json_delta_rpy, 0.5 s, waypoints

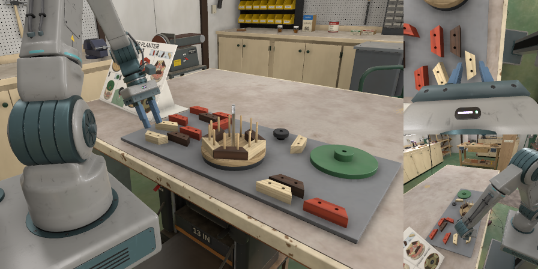R 391 247 79, 9 -38 -92, -97 -23 0, 39. Base. Camera -54 -531 426, 58 70 -41, 76 -65 -4

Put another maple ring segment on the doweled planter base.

{"arm": {"position": {"x": -1.5, "y": 1.3, "z": -42.0}, "rotation": {"roll": 0.0, "pitch": 0.5, "yaw": -0.5}}, "base": {"forward": 0.1, "left": 0.0, "turn_left": 0.0}}
